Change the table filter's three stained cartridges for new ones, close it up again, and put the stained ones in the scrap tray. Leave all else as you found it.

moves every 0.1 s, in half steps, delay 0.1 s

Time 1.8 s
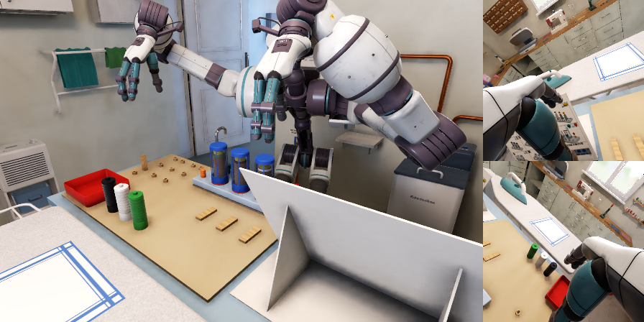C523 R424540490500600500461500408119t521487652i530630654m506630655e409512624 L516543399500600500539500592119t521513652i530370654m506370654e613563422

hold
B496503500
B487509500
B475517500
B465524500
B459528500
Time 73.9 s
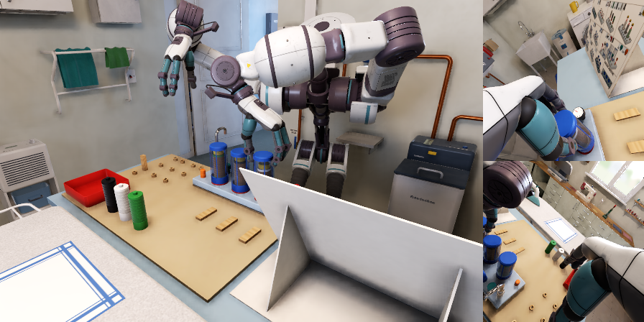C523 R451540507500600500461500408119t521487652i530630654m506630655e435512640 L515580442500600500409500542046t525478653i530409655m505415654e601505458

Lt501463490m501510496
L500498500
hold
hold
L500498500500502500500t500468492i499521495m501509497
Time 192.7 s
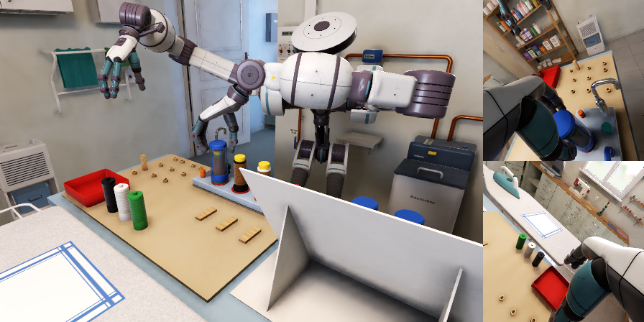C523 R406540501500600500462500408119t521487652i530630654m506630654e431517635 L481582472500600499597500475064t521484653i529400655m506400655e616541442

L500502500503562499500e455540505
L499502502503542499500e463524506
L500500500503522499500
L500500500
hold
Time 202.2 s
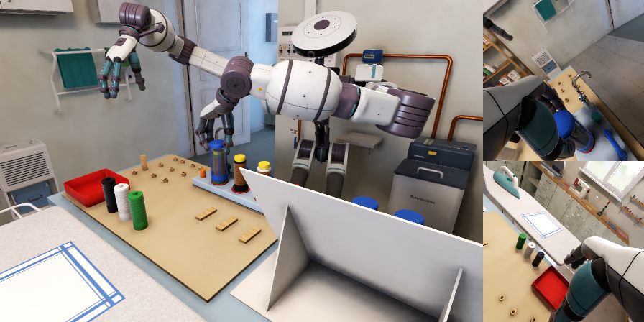C523 R406540501500600500462500408119t521487652i530630654m506630654e431516635 L481581472500600500574500432051t521478653i530406655m506408655e607551443

L500498500500490500500t501491499i500507499m500503499
L500496500500480500500t502480497i499514498m500505498
L500496500500470500500t503470493i500519496m500508497
L500496500500460500500e532468496
L502496501500452500500t502471493i500520496m500510497e536458498
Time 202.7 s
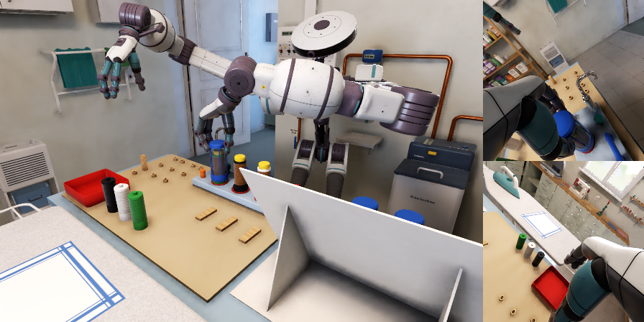C523 R406540501500600500462500408119t521487652i530630654m506630654e431516635 L481581472500600500583500444048t521477653i530407655m506410654e610549443

L502496501499444502500e534450501
L500498500499440502500e530440506
L500498500499438502500
L500496500498436499500
L498496499500436500500
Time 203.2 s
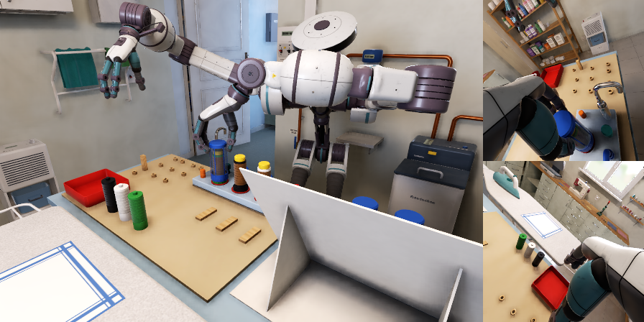C523 R406540501500600500462500408119t521487652i530630654m506630654e431517635 L481581472500600501600500493047t521476653i531408655m506411654e618535443

L498498499499436502500e490438519
L500498500497436501500e479438524
L498498499498434499500e468446525
L498498499498434499500e459454526
L498498499498436499500e452456527
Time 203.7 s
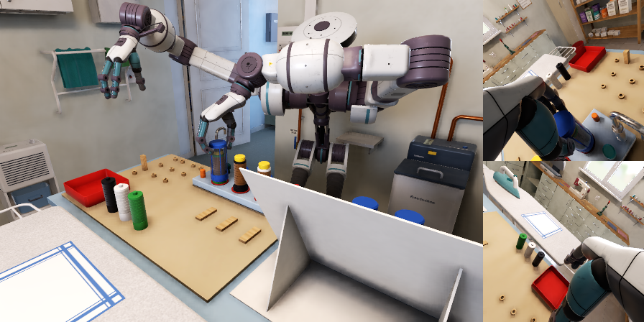C523 R406540501500600500462500408119t521487652i530630654m506630654e431517634 L481581472500600501585500552047t521477653i531408655m505411654e614519449

L500498500498436499500e446458531
L498498499499436497500e439484522
L498498499499436497500t504471493i498518496e435508516
L498498499498436499500
L497498501499436497500
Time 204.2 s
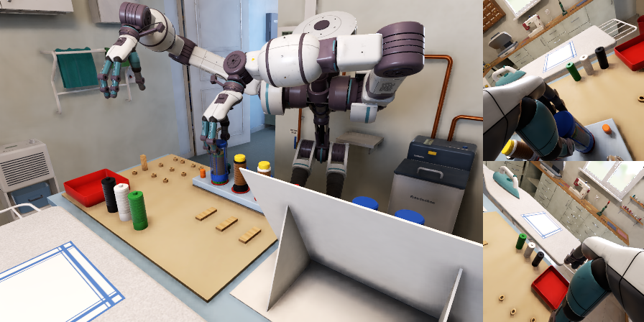C523 R406540501500600500461500408119t521487652i530630654m506630654e431516635 L481581472499600501540500591047t520477653i531409655m505411654e600514454

L497500501499436497500
L499502502499438497500e437490532
L499502502499440497500e441492532
L499500502499448497500e447500528
L499500502502458496500e458504522
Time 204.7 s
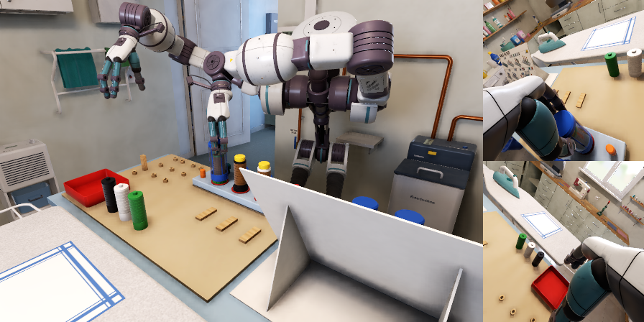C523 R406540501500600500461500408119t521487652i530630654m506630654e431516635 L481580472499600500482500598047t521477653i530408655m505411654e584512462

L500498500501466498500
L501498503501474498500
L501498503501484498500
hold
hold
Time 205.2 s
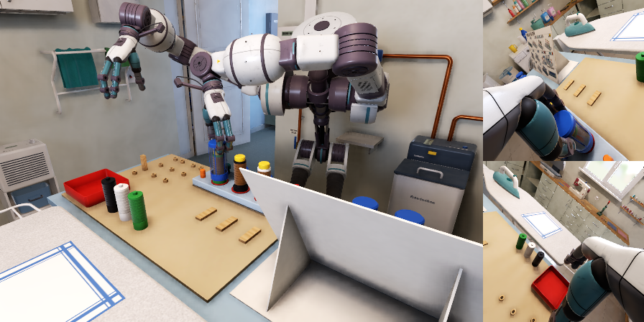C523 R406540501500600500462500408119t521487652i530630654m506630654e431517634 L481580472500600500454500589047t521477653i530408655m505412654e577513465

hold
L501496498500502500500t503473494i499517496m501507498
L501490498500506500500t503474495
L501482498500508500500t502475495i500516497
L501476498500510500500t502476495i500515497m501506499
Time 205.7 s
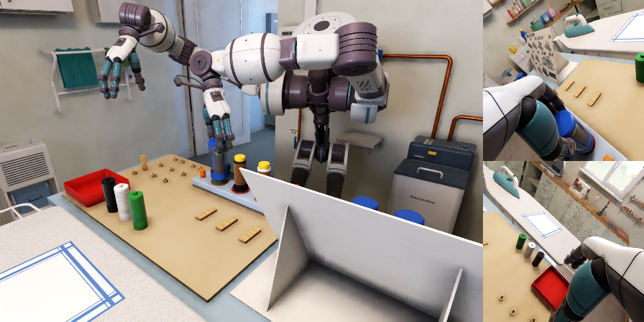C523 R406540501500600500462500408119t521487652i530630654m506630654e431517635 L481579472500600500457500590047t522477653i529408655m505411654e578513465

L501470498500516500500
L503468499500520500500t502477495
L503466499500522500500
L502464501500522500500e526476500
L500460500499524502500
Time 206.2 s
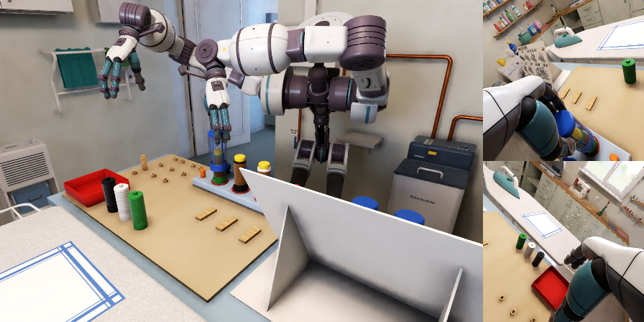C523 R406540501500600500462500408119t521487652i530630654m506630654e431517635 L481571471500600500473500596047t522477653i530408655m506411655e582509465

L498458499499524502500
L500458500500524500500
L502460501500524500500
L500460500500524500500
L501462498502522501500
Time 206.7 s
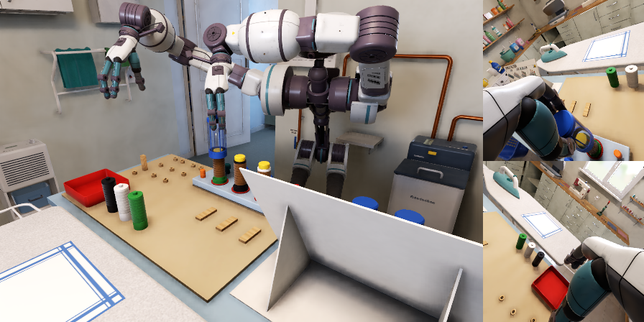C523 R406540501500600500462500408119t521487652i530630654m506630654e431517634 L481560471500600500495500600047t522477653i530408655m506411655e589504464

L500464500502522501500e525486497
L500462500500524500500e525484497
L499462502500524500500e523488497
L500464500499524502500
L503466497499524502500
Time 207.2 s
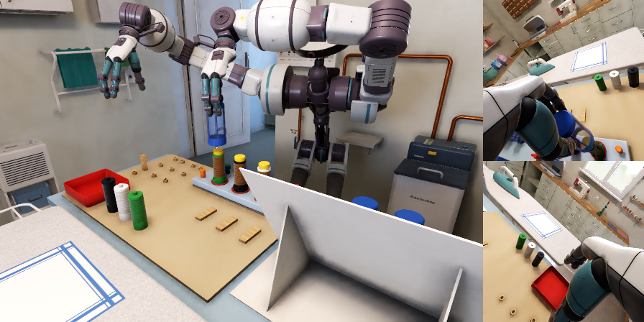C523 R406540501500600500462500408119t521487652i530630654m506630654e431517635 L481550471500600500518500598047t522477653i530408655m506411655e595500463

L510468491502522501500
L526478480502518501500
L544488467500512500500
L558496455500510500500e571510476
L564500447502510501500e581514473
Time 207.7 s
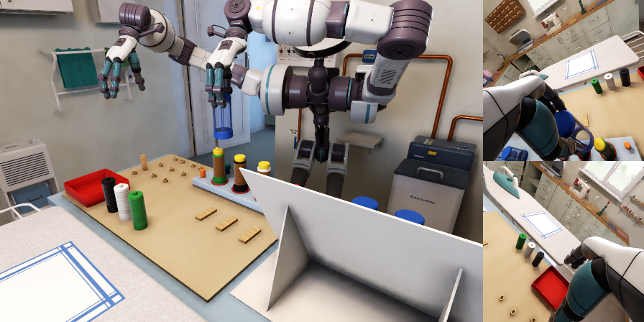C523 R406540501500600500462500408119t521487652i530630654m506630654e431517635 L488544466500600500534500594047t522477653i530408655m506411655e606501459

L567502444502510501500t501478496i499515497e583520472
L569504444500510500500e584524477
L567504444500510500500e582526480
L566500446500510500500e581524484
L567498444500510500500e580524486
